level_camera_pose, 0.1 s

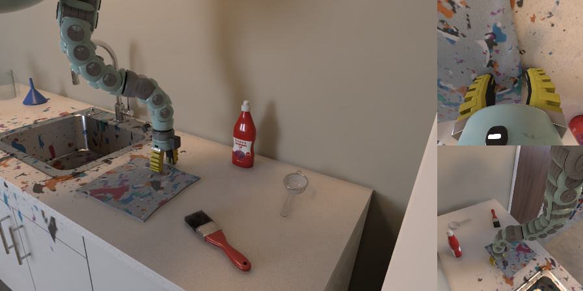R -163 499 946, 0 100 0, 52 0 86, 50. Camera 520, 1 41 91, 100 -2 0
R459625486500600500552500586050

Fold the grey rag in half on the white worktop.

R459625486500600500552500586048
